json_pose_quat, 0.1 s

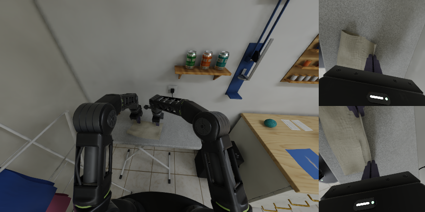R 593 60 923, 18 -1 -98, 98 -10 18, 2. L 610 212 919, 17 -2 -99, 98 -12 17, 2. Camera 58 8 1560, 76 6 -65, 8 -100 0
{"right": {"position": [0.593, 0.060, 0.923], "rotation": [0.067, 0.739, 0.667, 0.064], "gripper": 0.002}, "left": {"position": [0.610, 0.212, 0.919], "rotation": [0.064, 0.747, 0.659, 0.058], "gripper": 0.002}}

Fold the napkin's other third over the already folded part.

{"right": {"position": [0.584, 0.060, 0.928], "rotation": [0.112, 0.742, 0.653, 0.099], "gripper": 0.000}, "left": {"position": [0.601, 0.217, 0.928], "rotation": [0.111, 0.744, 0.651, 0.098], "gripper": 0.001}}
